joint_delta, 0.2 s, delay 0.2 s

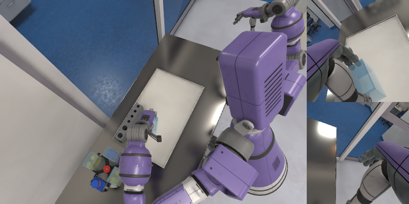R joints 6 66 66 115 71 -106 12, 323 -517 283, 0 0 -100, 96 -27 0, 96, tips 15 -12 123, 21 106 124, 4 106 125, -12 107 122. L joints 112 77 -84 129 99 -57 -9, 391 184 188, 0 -1 -100, -50 86 -1, 64, tips 15 -6 125, 24 -85 126, 6 -85 125, -10 -42 56. Torso joints 465. Base. Camera 150 319 1030, 34 -25 -91, -76 -64 -11

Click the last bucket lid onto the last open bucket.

Rt500500500i500500500m500500500r500500500 L543587571405513399568486t502470496i499516499m500516497r500501501
